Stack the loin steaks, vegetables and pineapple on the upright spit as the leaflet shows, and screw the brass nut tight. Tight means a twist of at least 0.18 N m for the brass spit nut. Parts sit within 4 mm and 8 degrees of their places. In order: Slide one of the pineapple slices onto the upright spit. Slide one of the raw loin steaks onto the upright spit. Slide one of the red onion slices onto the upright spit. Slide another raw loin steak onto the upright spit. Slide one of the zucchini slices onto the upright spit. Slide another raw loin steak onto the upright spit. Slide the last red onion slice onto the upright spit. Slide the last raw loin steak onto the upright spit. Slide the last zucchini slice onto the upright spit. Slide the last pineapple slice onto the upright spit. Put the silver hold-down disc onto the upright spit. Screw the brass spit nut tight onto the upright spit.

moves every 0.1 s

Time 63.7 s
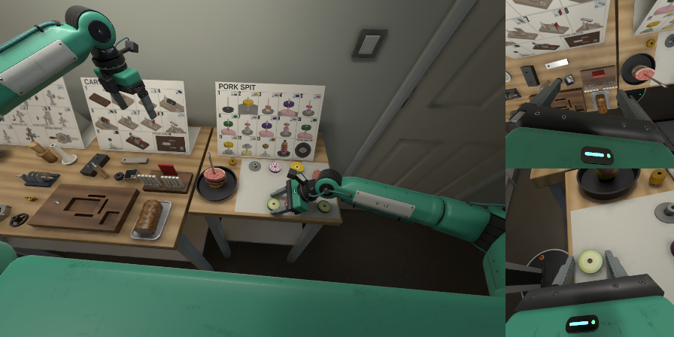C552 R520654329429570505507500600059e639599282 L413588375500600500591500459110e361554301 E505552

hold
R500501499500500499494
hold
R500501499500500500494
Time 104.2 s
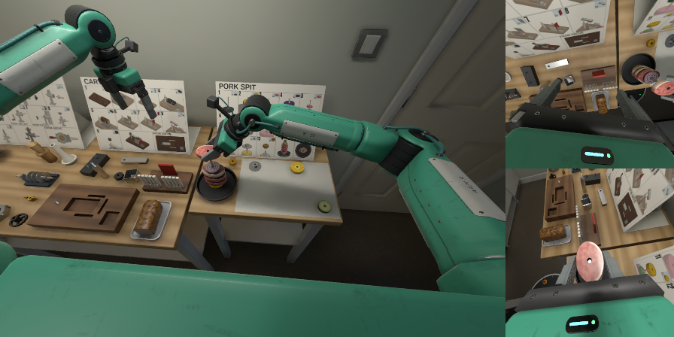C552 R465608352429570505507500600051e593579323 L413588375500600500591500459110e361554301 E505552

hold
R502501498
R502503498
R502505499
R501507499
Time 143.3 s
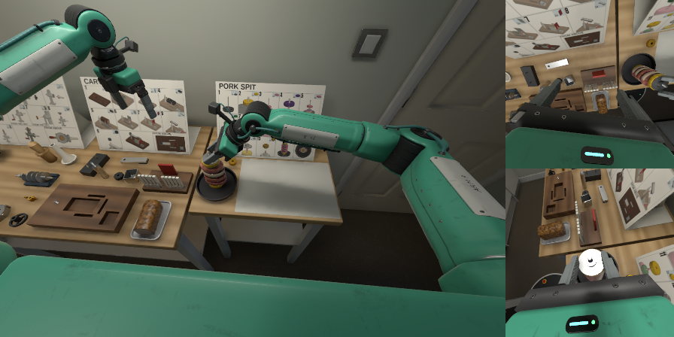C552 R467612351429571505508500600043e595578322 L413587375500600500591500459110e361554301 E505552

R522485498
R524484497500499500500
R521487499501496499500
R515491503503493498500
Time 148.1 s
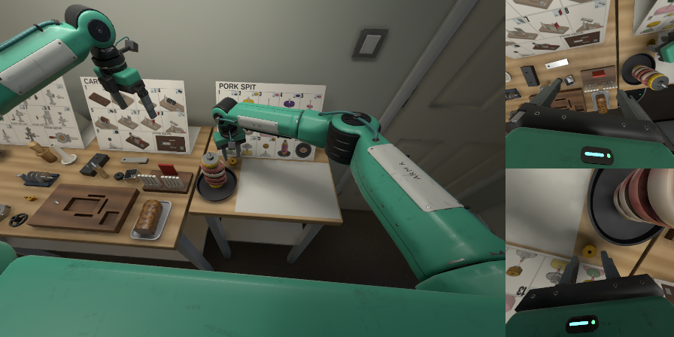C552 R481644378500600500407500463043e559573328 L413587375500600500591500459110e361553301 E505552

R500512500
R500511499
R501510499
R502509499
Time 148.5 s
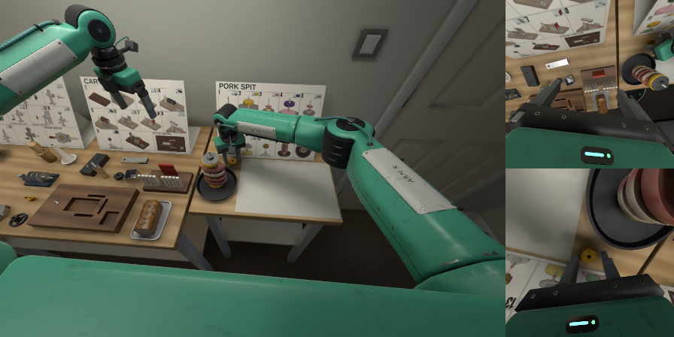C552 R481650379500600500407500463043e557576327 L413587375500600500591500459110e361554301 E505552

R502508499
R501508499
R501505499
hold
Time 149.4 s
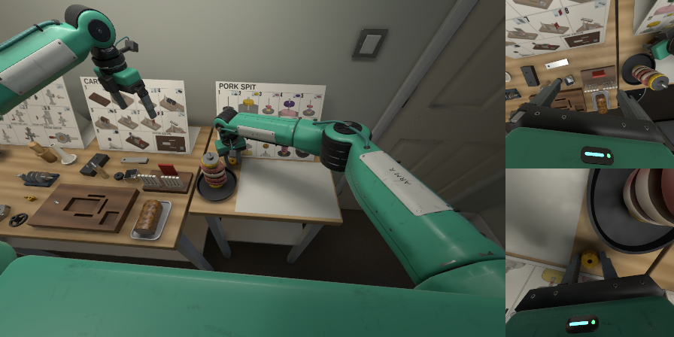C552 R481654379500600500407500463038e557578327 L413587375500600500591500459110e361553301 E505552

R501499498500500501493
hold
R501499499500500500493
R501499499
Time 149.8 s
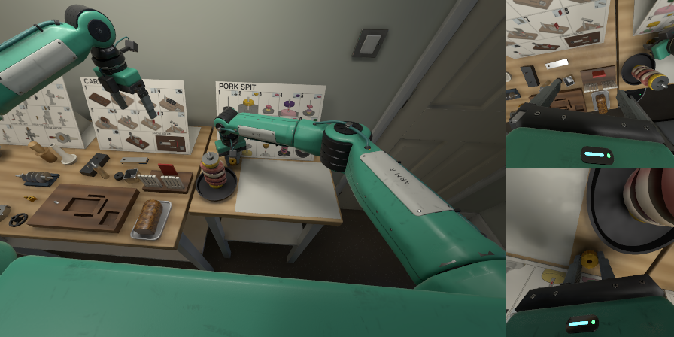C552 R481654378500600500407500463031e557578327 L413587375500600500591500459110e361553301 E505552

hold
hold
R501491499
R502482498
R502472498
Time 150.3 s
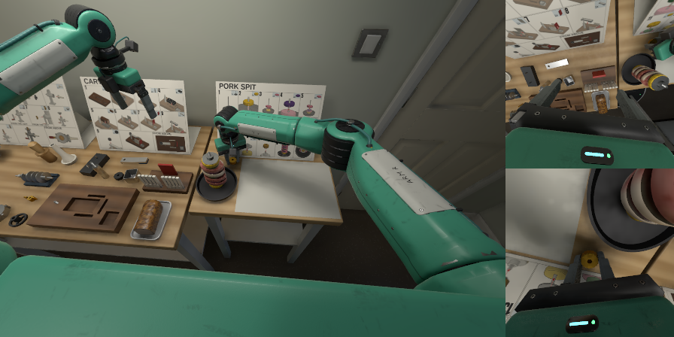C552 R482652378500600500407500463031e558576327 L413587375500600500591500459110e361553301 E505552

R501466498
R500464498
R500464498
R500463498
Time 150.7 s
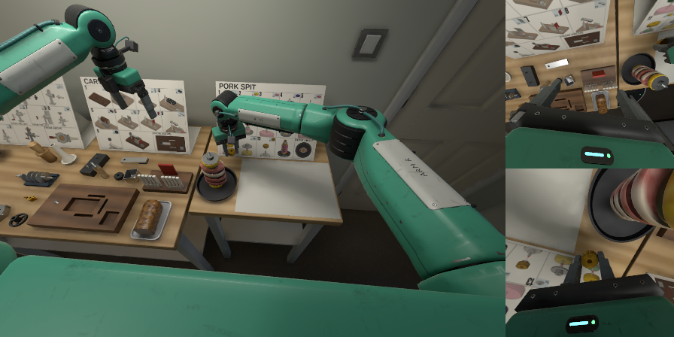C552 R481636378500600500407500463031e560568329 L413587375500600500591500459110e361553301 E505552

R500463498
R500466495500497500500
R500471492500493500500
R498475490500488500500
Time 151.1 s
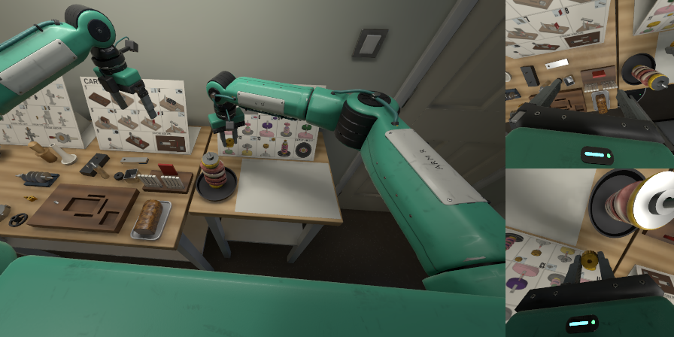C552 R481622376500600500409500458031e562560329 L413587375500600500591500459110e361553301 E505552

R496477489500485500500
R494479487500483500500
R494480485500482500500
R494479484500482500500
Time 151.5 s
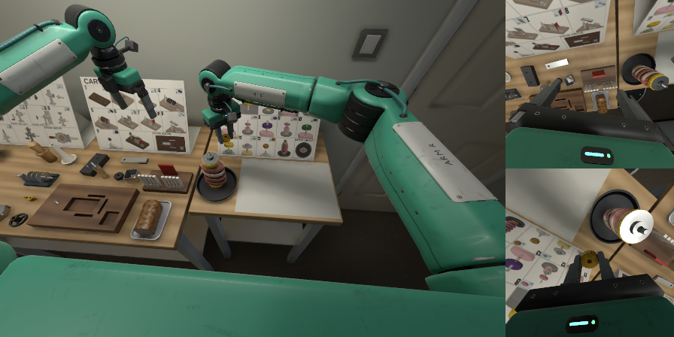C552 R479614372500600500420500440031e562555330 L413587375500600500591500459110e361554301 E505552

R494479485500483500500
R493481486500483500500
R494483486500483500500
R495487487500486500500
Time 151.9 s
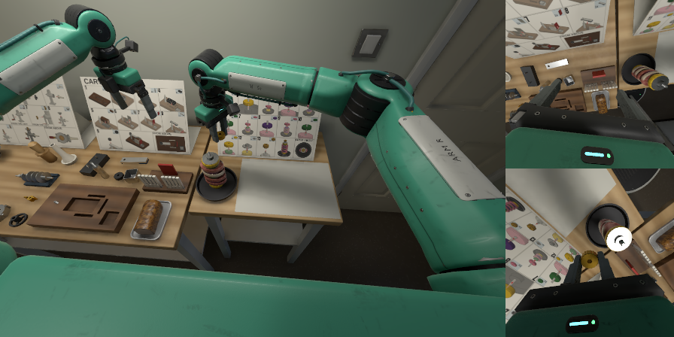C552 R475605366500600500441500419031e562551330 L413587375500600500591500459110e361553301 E505552

R495491487500490500500
R493494483500494500500
R492497480
R491499479
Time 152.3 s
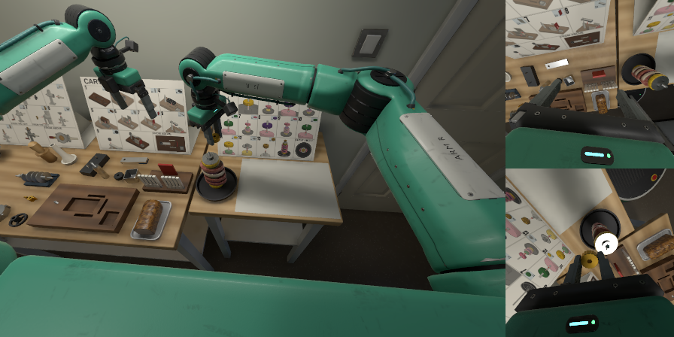C552 R472603360500600500450500413031e561550329 L413587375500600500591500459110e361553301 E505552

R492501481
R494502485
R496502489
R497502491
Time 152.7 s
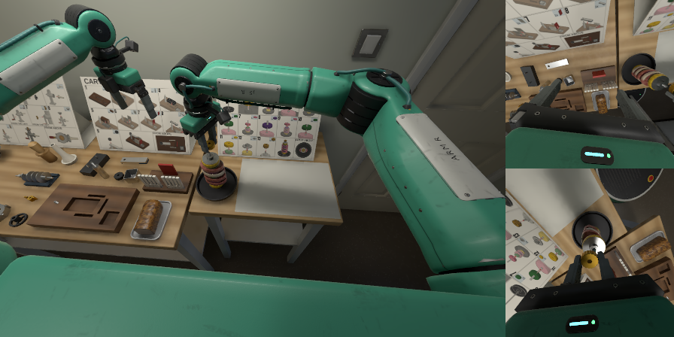C552 R469604353500600500450500414031e559550329 L413587375500600500591500459110e362553301 E505552

R498501493
R499500495
hold
hold
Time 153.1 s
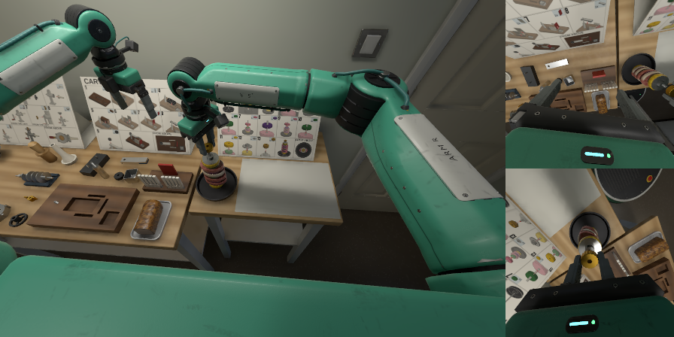C552 R468605351500600500450500414031e559551329 L413587375500600500591500459110e361553301 E505552

hold
R501500499
R501501499
R501501498
R500501498
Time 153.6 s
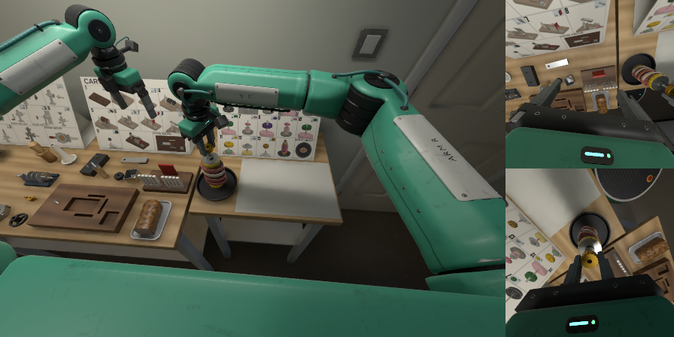C552 R468605351500600500450500414031e559551329 L413587375500600500591500459110e361553301 E505552

R500501498
R501501499
hold
hold
R501499498
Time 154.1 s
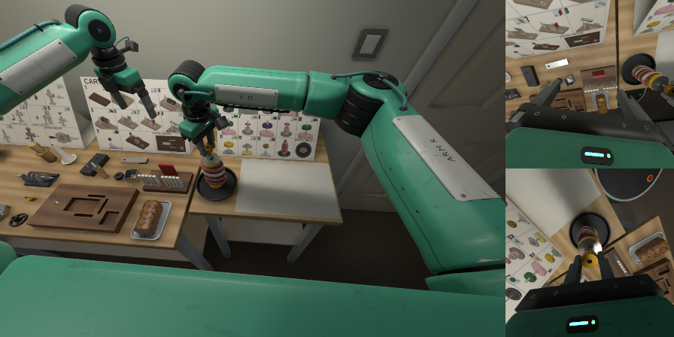C552 R468606351500600500450500414031e559551329 L413587375500600500591500459110e361553301 E505552

hold
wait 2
R501500499
R501501499
R502501499
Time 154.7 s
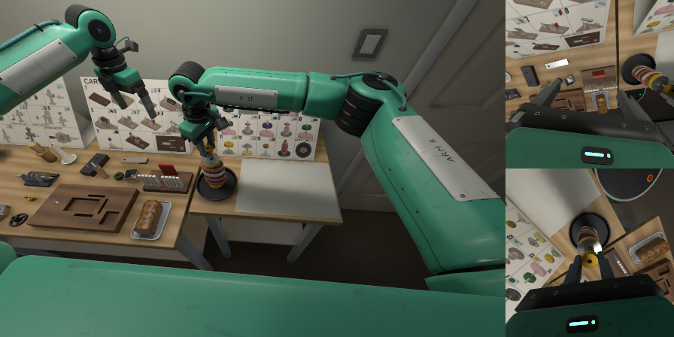C552 R468607351500600500450500414031e559552329 L413587375500600500591500459110e361553301 E505552

R502501498
R502501498
R501501498
R501500498499500500500
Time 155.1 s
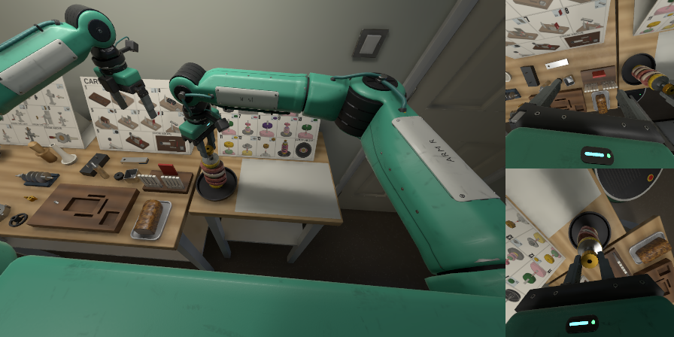C552 R468607351500600500450500414031e559552329 L413587375500600500591500459110e362553301 E505552

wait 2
R501499499
hold
R501500499
R501501499
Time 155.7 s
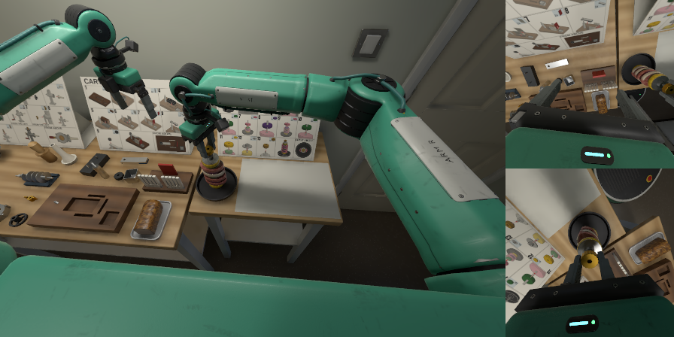C552 R468608351500600500450500414031e559552329 L413587375500600500591500459110e361553301 E505552

hold
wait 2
R501499499
R501500499
hold
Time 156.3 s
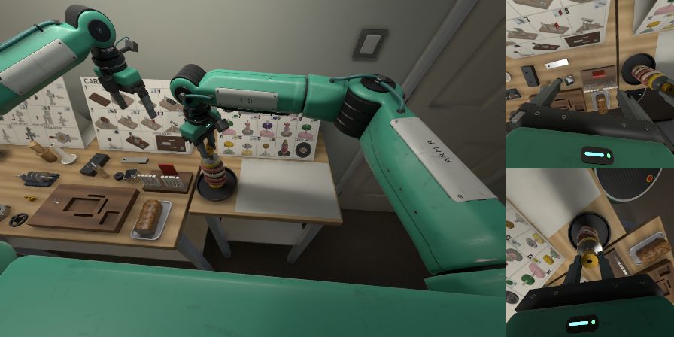C552 R468609351500600500450500414031e558553329 L413587375500600500591500459110e361553301 E505552

R500500499
R500500499
R501500498
hold
hold
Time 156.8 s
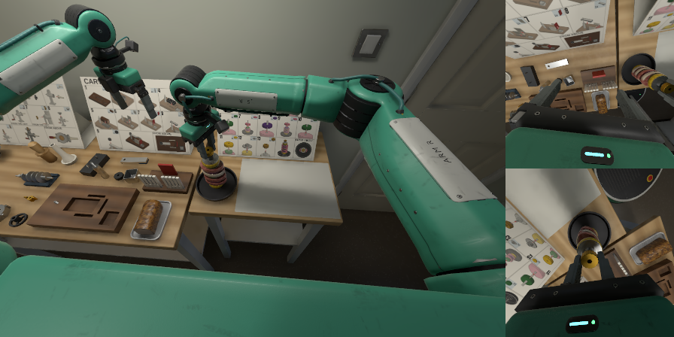C552 R467609351500600500450500414031e558553329 L413587375500600500591500459110e361553301 E505552

hold
R501500499
hold
R501500499
R501501499
R501502499
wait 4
R501502499500508500500
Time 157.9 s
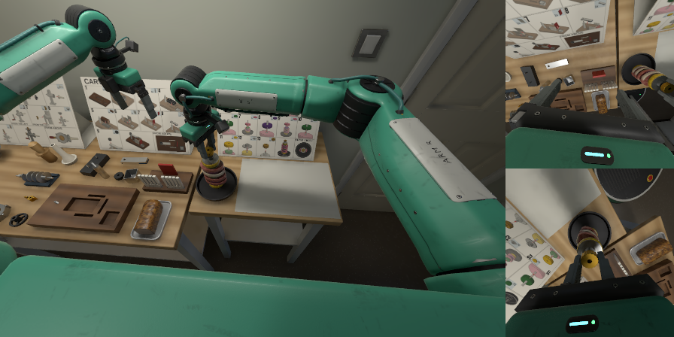C552 R467609352500600500450500414031e558553330 L413587375500600500591500459110e361554301 E505552

R501503499500517500500
R501503499500527500500
R501502499500534500500
R501502499500537500500
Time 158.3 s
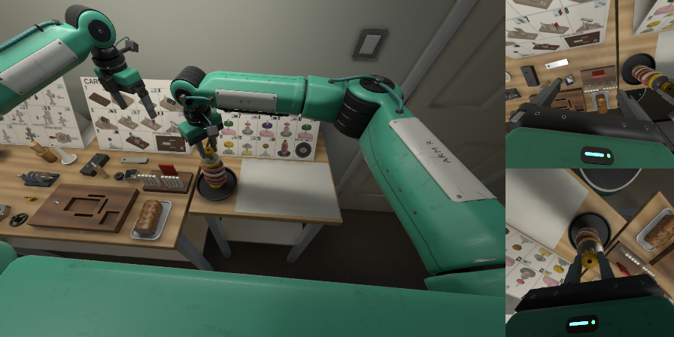C552 R467609352500600500426500432031e558553330 L413587375500600500591500459110e361554301 E505552

R501502498500538500500
R500502498500539500500
R500502498500539500500
R500502498500539500500
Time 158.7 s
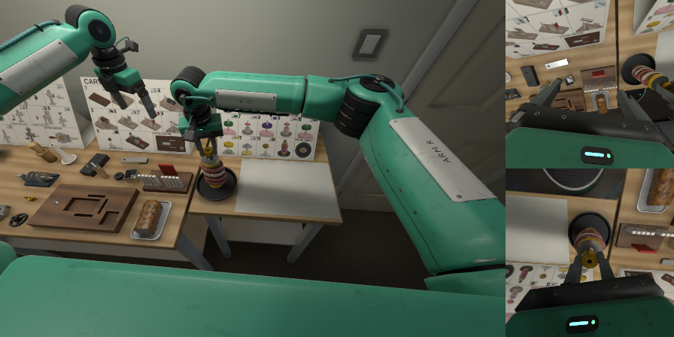C552 R467609352500600500401500490030e558553330 L413587375500600500591500459110e361554301 E505552

R500501498500538501500
R500501498500538501500
R499502498500539500500
R499501498500539500500
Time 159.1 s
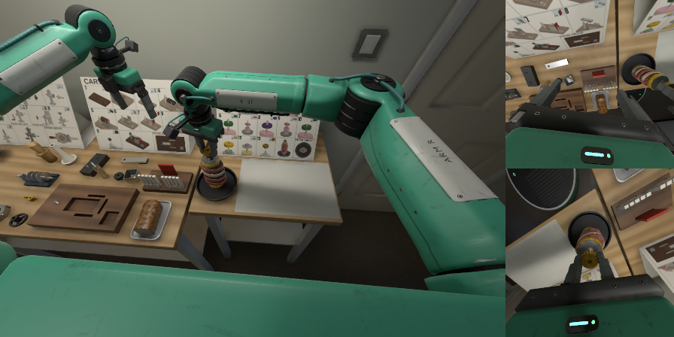C552 R468610352500600500411500545030e558552330 L413587375500600500591500459110e361554301 E505552

R499501498500538501500
R499501498500538501500
R499501498500538501500
R499501499500539501500
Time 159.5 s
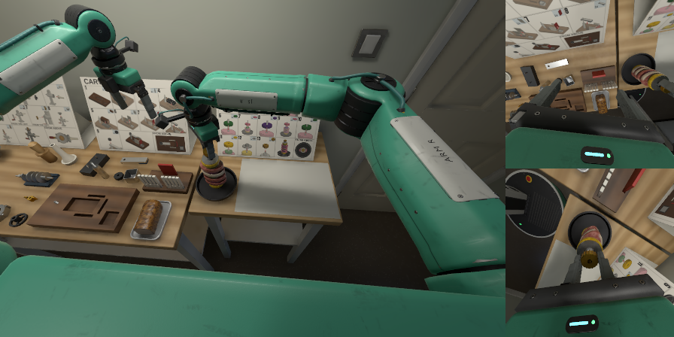C552 R468610352500600500449500586030e558552330 L413587375500600500591500459110e361554301 E505552

R499501499500539500500
R498501499500538500500
R498501499500538501500
R498501499500539501500
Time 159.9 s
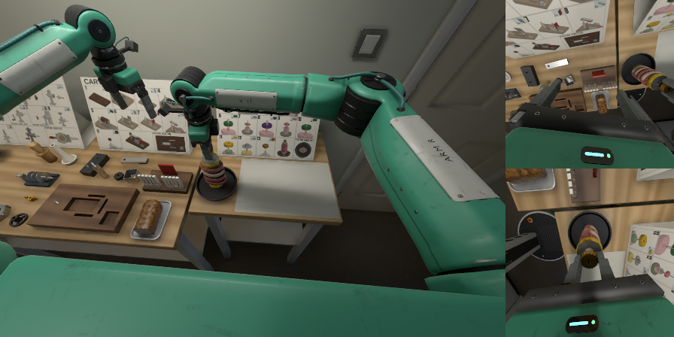C552 R468610352500600500503500600030e558552330 L413587375500600500591500459110e361554301 E505552

R498501500500537501500
R498501500500530500500
R499501500501522500500
R499501500501513501500
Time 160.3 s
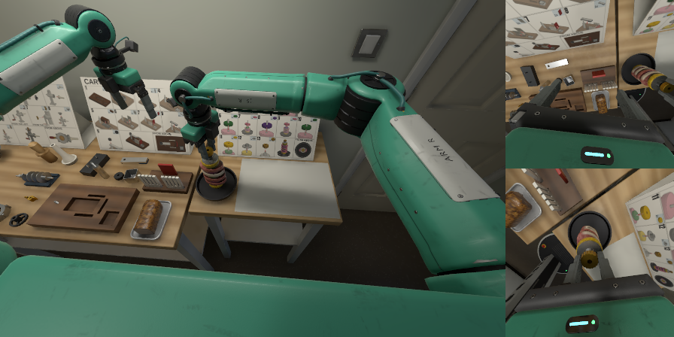C552 R468610352501600499543500590030e558551330 L413587375500600500591500459110e361554301 E505552

hold
hold
R499501500500508501500
R498501500500516501500
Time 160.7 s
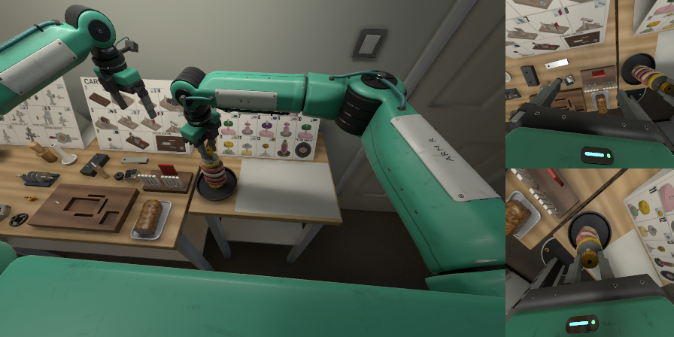C552 R468610351500600500554500584030e558551330 L413587375500600500591500459110e361554301 E505552

R499501500500525501500
R499501500500533501500
R499500500500536500500
R499500500500537500500
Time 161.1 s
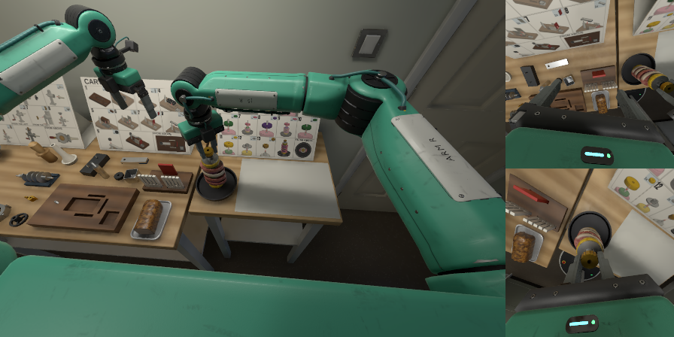C552 R468610351500600499581500559030e558551330 L413587375500600500591500459110e361554301 E505552

R499500500501537500500
R499500500501537501500
R499500500501537501500
R499501500500537500500
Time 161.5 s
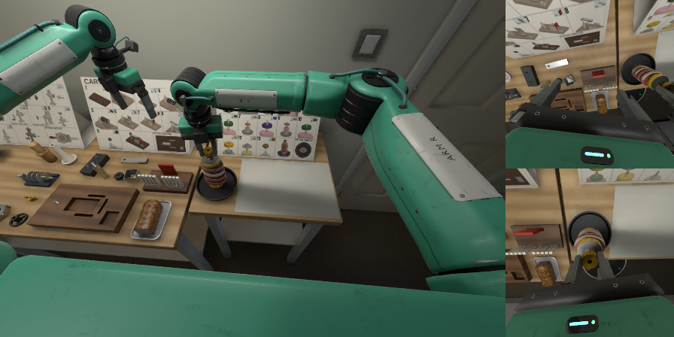C552 R468610351500600500600500501030e558550330 L413587375500600500591500459110e361554301 E505552

R499501500500536500500
R500501500501536500500
R500501500501537500500
R500501500500537500500
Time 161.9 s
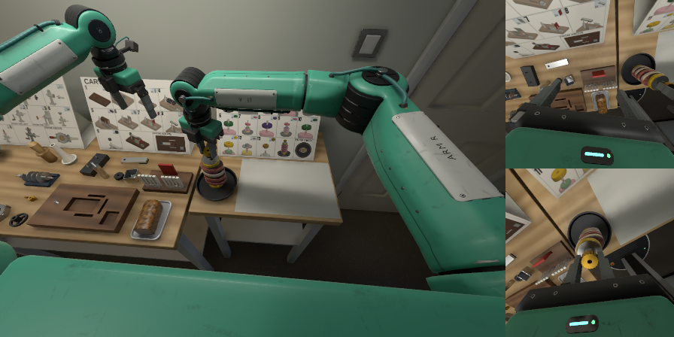C552 R467610351500600500586500450030e558549329 L413587375500600500591500459110e361554301 E505552

R500501500500537501500
R500500500501537500500
R500500500500537500500
R501500500500535500500
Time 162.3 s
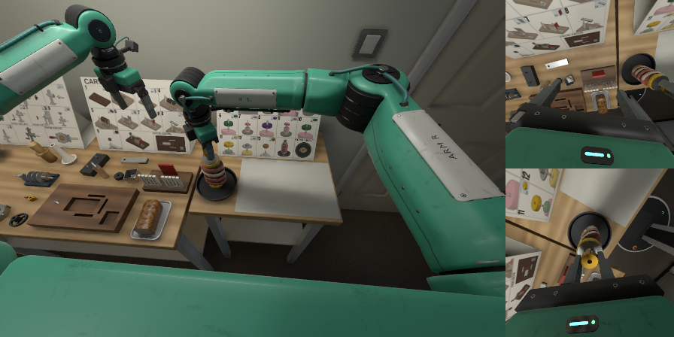C552 R467610351500600500547500412030e558548329 L413587375500600500591500459110e361554301 E505552

R501500500500529500500
R501500500500522500500
R501500500500512500500
hold
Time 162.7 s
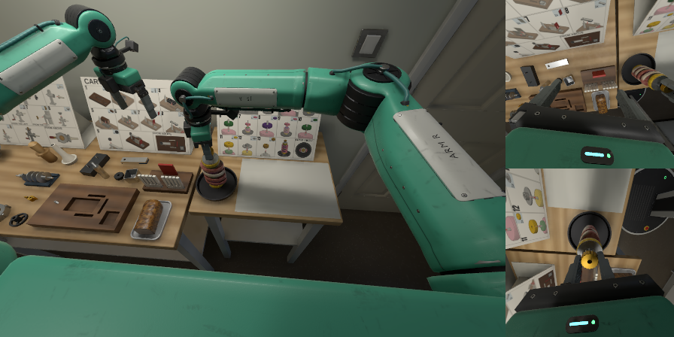C552 R467610351500600500517500401030e558548329 L413587375500600500591500459110e361554301 E505552

hold
R501499499
R501499499500500500515
R501499499500500500511
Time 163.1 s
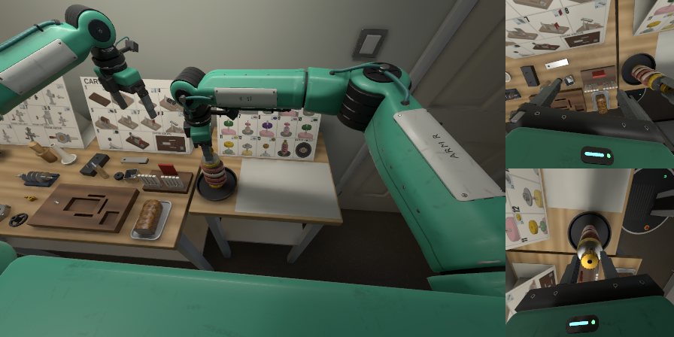C552 R468610351500600500517500401045e558548329 L413587375500600500591500459110e361553301 E505552

hold
hold
R501498499500498501500
R501499499500489501500
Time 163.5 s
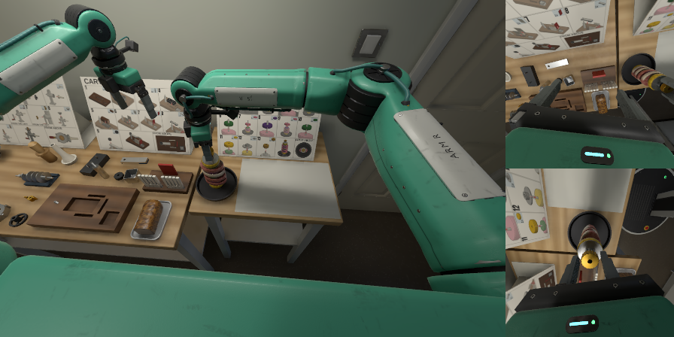C552 R468610351500600499520500402041e558548329 L413587375500600500591500459110e362553301 E505552

R501500499501478500500
R501499499501464500500
R501499498500452500500
R501499498500448500500
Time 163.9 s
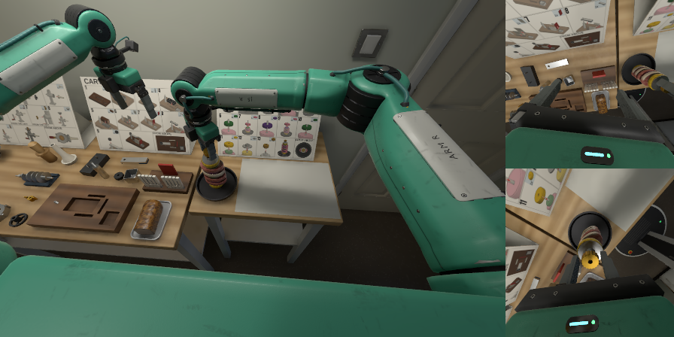C552 R468610351500600500571500430041e558548329 L413587375500600500591500459110e361553301 E505552

R501499499500447500500
R501499499500447500500
R501499498501447500500
R501499499501447501500
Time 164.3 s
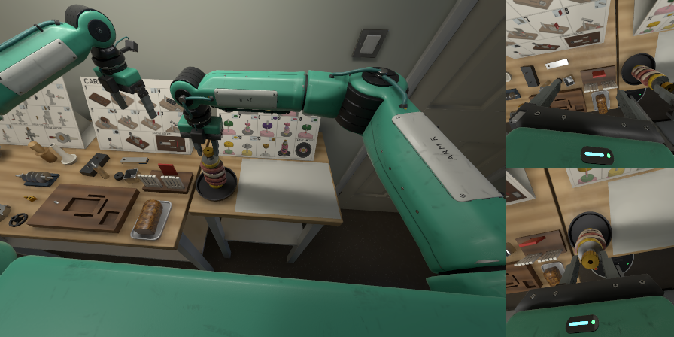C552 R467610351500600500600500502041e558550329 L413587375500600500591500459110e361553301 E505552

R501499499500447500500
R501499499500447500500
R501499499500447500500
R501499499500447500500
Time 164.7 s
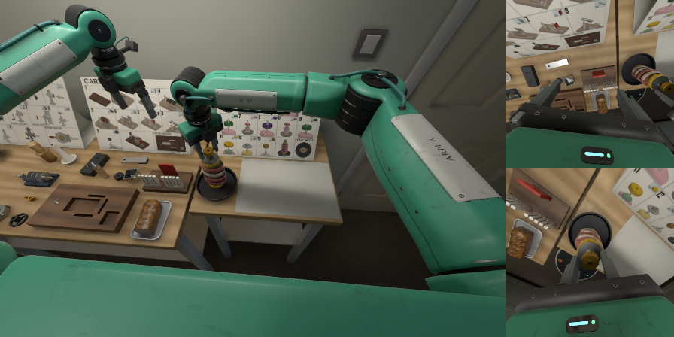C552 R468610351500600500569500573041e558551329 L413587375500600500591500459110e361553301 E505552

R501499499500447500500
R501499498500447501500
R501499498500447501500
R502499499500447500500
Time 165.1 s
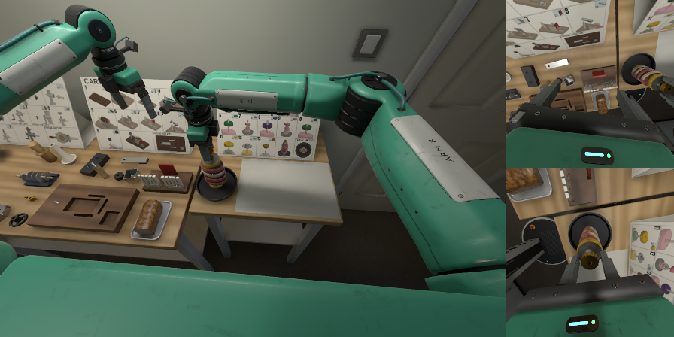C552 R467610351500600500506500600041e558552329 L413587375500600500591500459110e361553301 E505552

R501499499501447500500
R501500499500447500500
R501500499500447500500
R501499498500447500500
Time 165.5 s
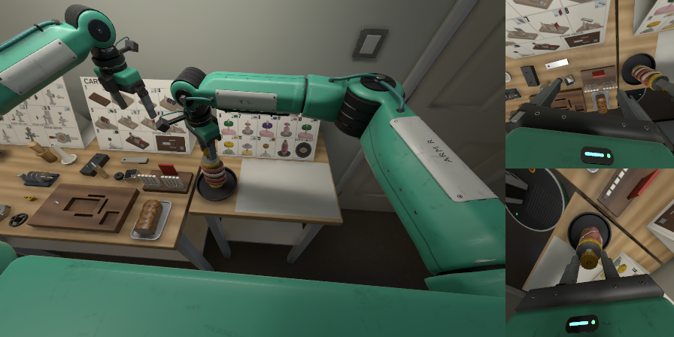C552 R468610351500600500425500567041e558552329 L413587375500600500591500459110e361553301 E505552

R501499498500447500500
R501499499500447500500
R501498499500447501500
R501498499500447501500
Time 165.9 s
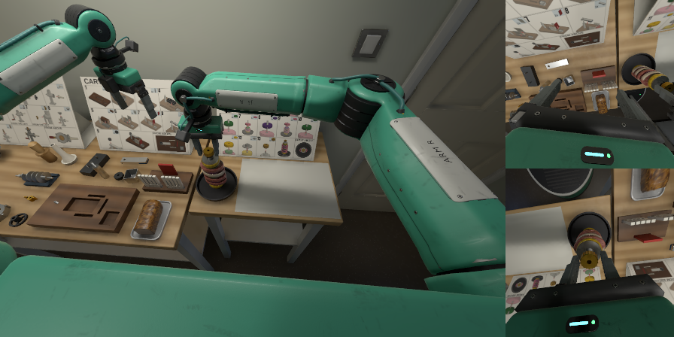C552 R468610351499600500400499493041e559553329 L413587375500600500591500459110e362553301 E505552

R501499499500447500500
R501499498500447500500
R501499498500449500500
R501499499501458500500
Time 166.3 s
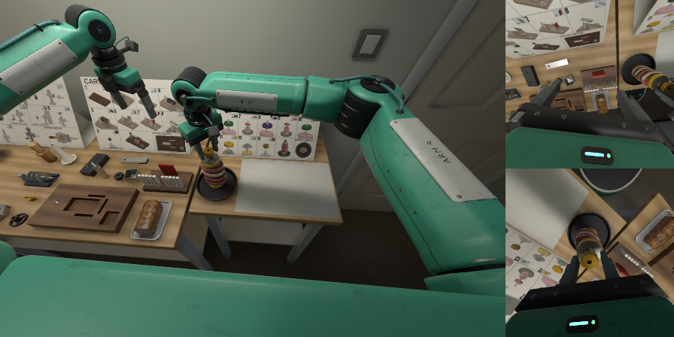C552 R468610351500600499433499426041e559553329 L413587375500600500591500459110e361553301 E505552

R501499499501470500500
R501499498500484500500
hold
hold
